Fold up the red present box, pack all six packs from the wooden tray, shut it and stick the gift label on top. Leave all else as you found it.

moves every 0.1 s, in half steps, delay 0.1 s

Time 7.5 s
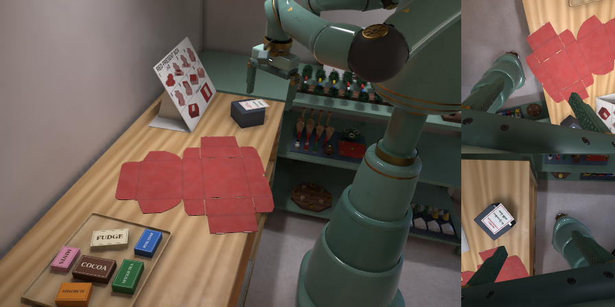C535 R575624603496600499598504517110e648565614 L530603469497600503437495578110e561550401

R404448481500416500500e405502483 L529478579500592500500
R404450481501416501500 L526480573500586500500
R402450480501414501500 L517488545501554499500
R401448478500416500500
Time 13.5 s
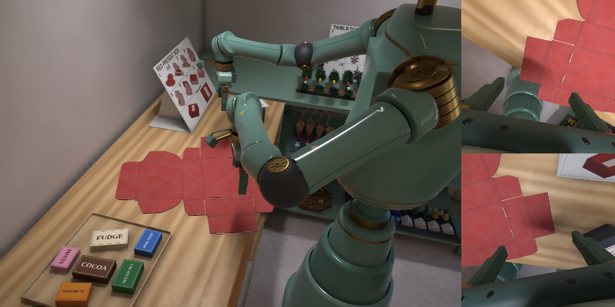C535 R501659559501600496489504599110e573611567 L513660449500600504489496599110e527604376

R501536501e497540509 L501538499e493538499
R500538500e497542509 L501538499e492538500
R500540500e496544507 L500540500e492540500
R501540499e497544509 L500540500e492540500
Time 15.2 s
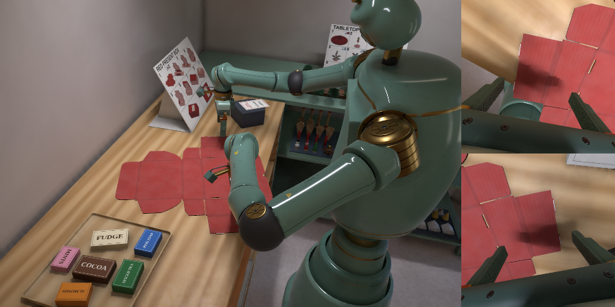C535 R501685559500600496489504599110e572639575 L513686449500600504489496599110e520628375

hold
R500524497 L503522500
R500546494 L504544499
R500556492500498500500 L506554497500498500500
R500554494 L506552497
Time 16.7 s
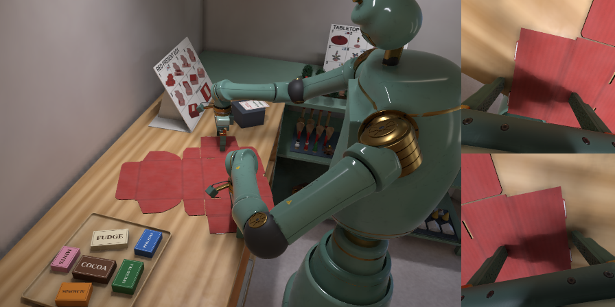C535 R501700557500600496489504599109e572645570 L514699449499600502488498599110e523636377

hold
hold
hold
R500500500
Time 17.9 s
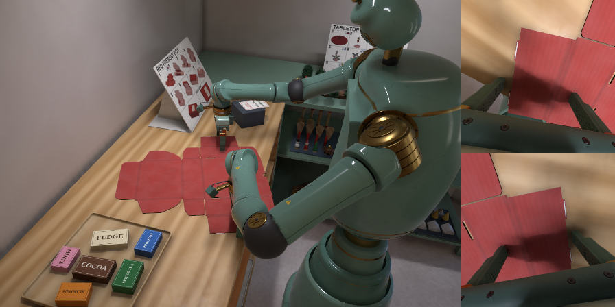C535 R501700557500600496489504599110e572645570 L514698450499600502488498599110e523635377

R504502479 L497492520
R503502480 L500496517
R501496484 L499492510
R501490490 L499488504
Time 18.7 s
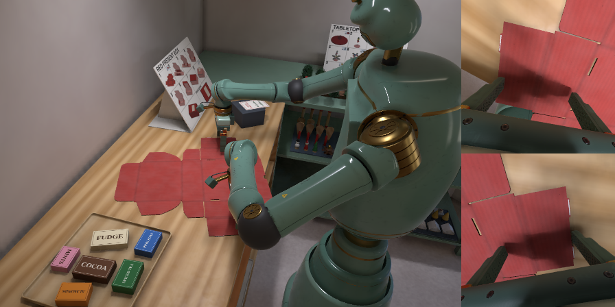C535 R501696553500600496488504599110e572644571 L513693454499600502488498599110e520633381

R501474493 L500476508
R501474490 L500474511
R503474486 L499474513
R503476486 L499476516
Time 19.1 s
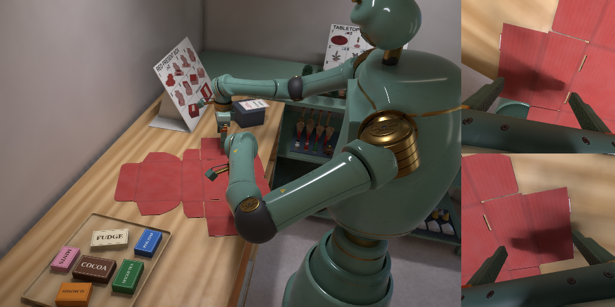C535 R502691551500600496488504599110e571642572 L513688456499600502488498599110e518630383

R503476483 L497476517
R503478480 L499478518
R504480479 L500480520
R503484483499500499500 L500484517
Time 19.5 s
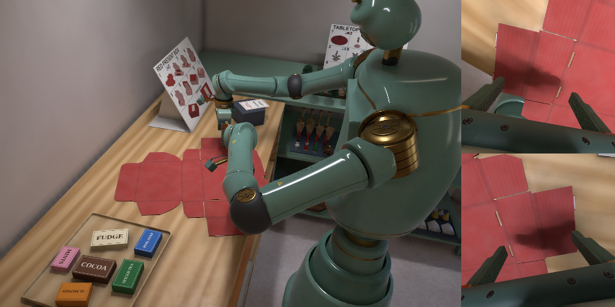C535 R502686546500600496489504599110e570641572 L512683461499600502488498599110e516627387

R500494508490500499500 L501494493510500501500
R498506537477500497480 L504506462523500503480
R495516562467500496500 L508516435534500502500
R492522574462500496460 L509524422538500504461
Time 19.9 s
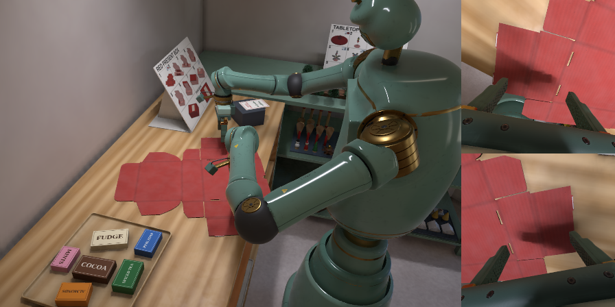C535 R501687553503598481489519598090e571640573 L513684454498599517488483598090e523630373

R494534567463500498470 L508534432538500504500
R496540547469500497487 L505538452533500504489
R497532525479500499500 L503530472521500504500
R499518510492500500500 L500518489510500501500
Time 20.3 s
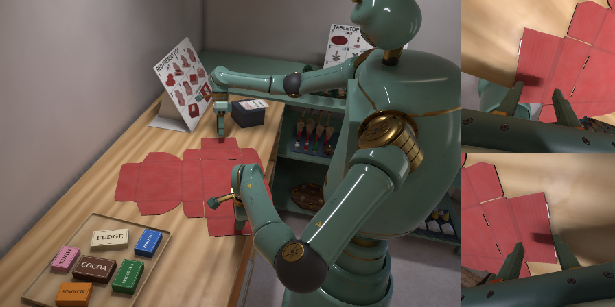C535 R500695564505591458489542590049e568639571 L514692443495592539490461591051e538631353

R501508504
L501502499
hold
R500500500
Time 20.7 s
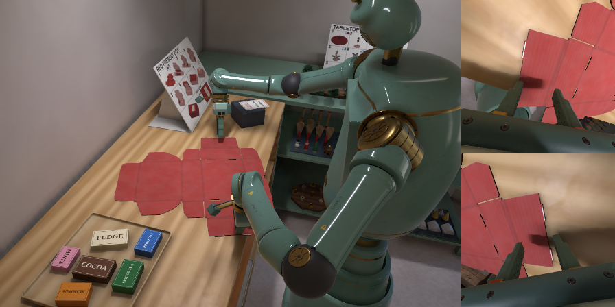C535 R500695564505591458489542590049e568639571 L514692442495592540490460591051e539632353

hold
R500500497503500500540 L500502503497500500540
R503502483520502503540 L499508510482500499540
R507506467541502504540 L496514516462500496540
R509510462551502505500 L493514521452502495530
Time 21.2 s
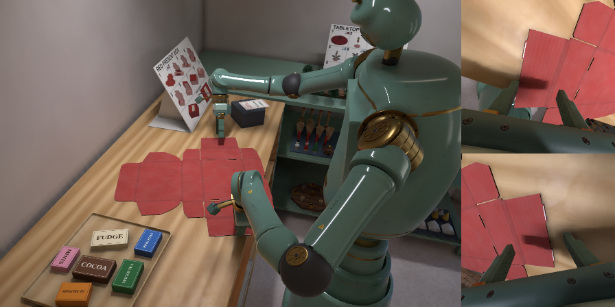C535 R501696562504595468490532594090e571642572 L514694443496595531489468594091e534634360

R507506462548502505500 L492514520452502495500
R504508473530500504500 L496514510469502497500
R501512487 L499514504
R501516496 L500514500
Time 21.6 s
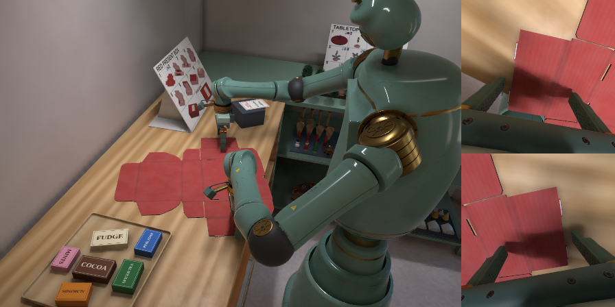C535 R501698555500600496490504599109e573645571 L513697447500600505489495599110e525636373

R501514499 L501514501
R503508500 L501510501
R500504500 L501508501
hold
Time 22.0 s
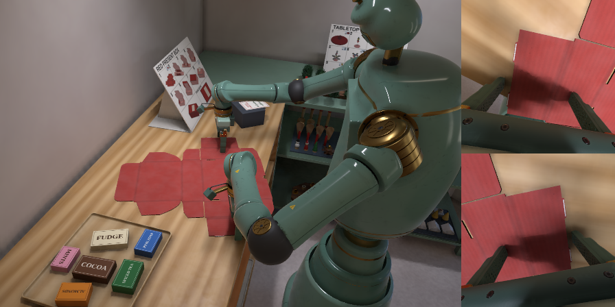C535 R502700555500600496489504599109e573645570 L513699447499600504489496599110e525636374

hold
R503502491 L500504511
R503502483 L499500518
R501502479 L499500524
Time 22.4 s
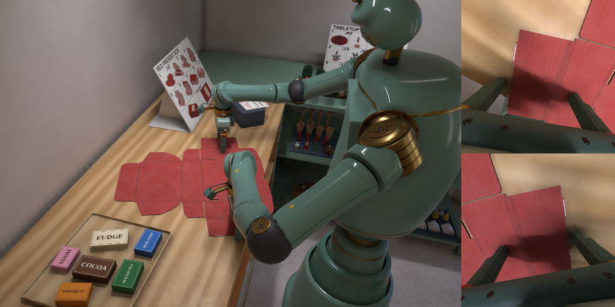C535 R502700554500600497490503599110e573646570 L512699448500600503489497599110e524636376

R501500479 L499498521504500501500
R503496483 L500494514
R501488482 L500488514
R501484482 L500482514
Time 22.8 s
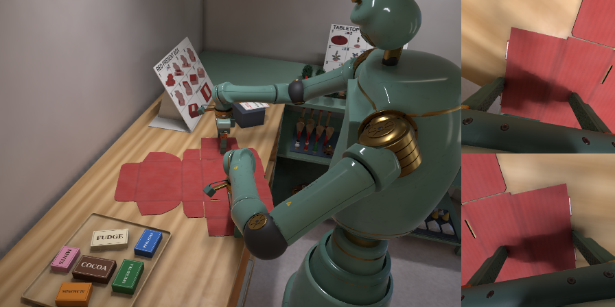C535 R502699553500600498490502599110e573646570 L512698449499600502489498599110e523636377

R500482480 L500478514
R501480479 L502476516
R501478476 L500474517
R503478475 L500472520
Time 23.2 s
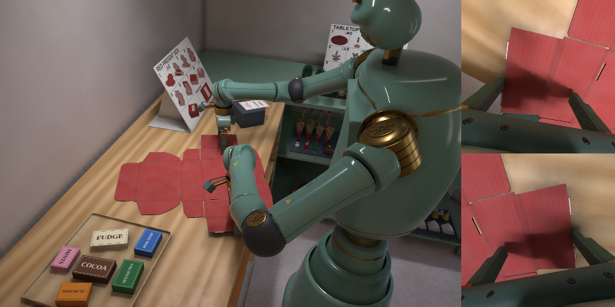C535 R502695552500600498490502600110e572644571 L512694450499600502489498599110e522634378

R503478472 L500472523
R501478470 L499474524
R503478469 L499476527
R501480467 L497478528
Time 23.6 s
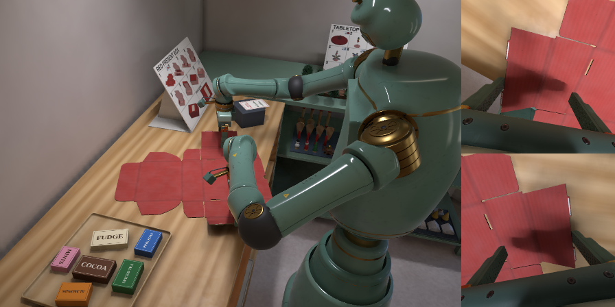C535 R503689550500600499490501600110e571641572 L512688453499600502489498599110e519631380

R501484467 L499480530
R501486467 L499484530
R503488477492500500500 L499488524508500500500
R500496503484500499500e507506501 L501498499516500501500
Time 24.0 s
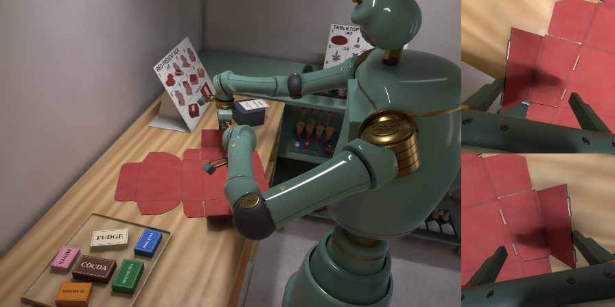C535 R503685544500600497490503599110e570640572 L512684457499600503489497599110e517629384

R498506534475498497480 L504508470525500503480
R495516559466498498500 L506518439537500502500
R494524572460500498460 L509526425542500502468
R495532565462500496470 L508534432540500505500
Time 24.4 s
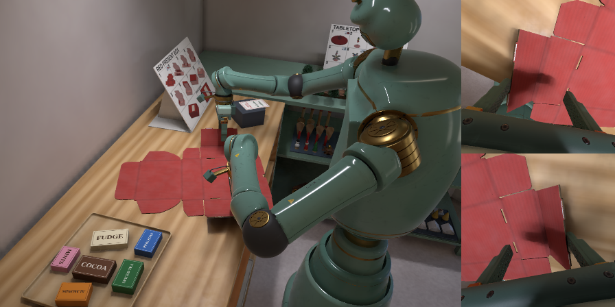C535 R502689555503597474490526596063e572641574 L513687447498597526490474596061e530632362

R498538548466500498487 L504538450534500505489
R499532527479500499500 L501530473523498503500
R499518513490500502500 L500518489511498503500
R499506504 L500508497504500501500
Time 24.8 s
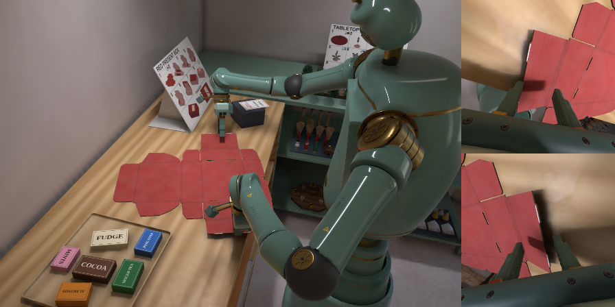C535 R501695562505591458491542590050e570641571 L513693440495591541490458590050e542632351

L501502499
hold
R500500500
R501500496500502500492 L500500500500500500492
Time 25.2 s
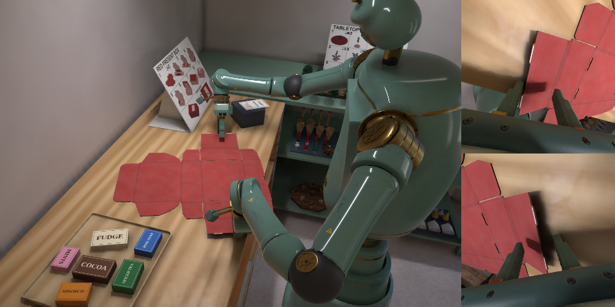C535 R501695562504590458490543590050e570641571 L513694440495590542491457590050e542632350

R503504477 L496504501
R504504462500502500490 L492506503500502500494
R504494467 L493494504
R503484480500500500490 L496478510500500500489
